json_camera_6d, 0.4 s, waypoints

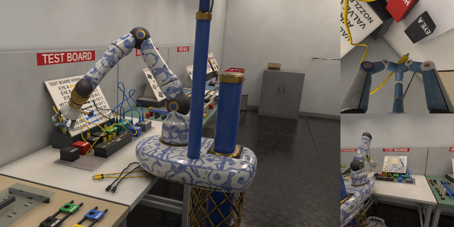R -497 57 1376, -56 64 53, -18 52 -83, 1, tips 0 -8 133, 6 3 129, -6 8 134. Base. Camera 597, 5 -97 -25
{"arm": {"position": [-0.497, 0.057, 1.376], "rotation": [0.812, 0.557, 0.176, -0.179, 0.525, -0.832], "gripper": 0.001, "thumb": [0.000, -0.008, 0.133], "index": [0.006, 0.003, 0.129], "middle": [-0.006, 0.008, 0.134]}, "base": [0.000, 0.000, 0.000]}

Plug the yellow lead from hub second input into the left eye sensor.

{"arm": {"position": [-0.493, 0.105, 1.413], "rotation": [0.758, 0.599, 0.258, -0.169, 0.562, -0.810], "gripper": 0.002, "thumb": [0.000, 0.006, 0.122], "index": [-0.005, -0.003, 0.120], "middle": [0.012, -0.007, 0.116]}, "base": [0.000, 0.000, 0.000]}
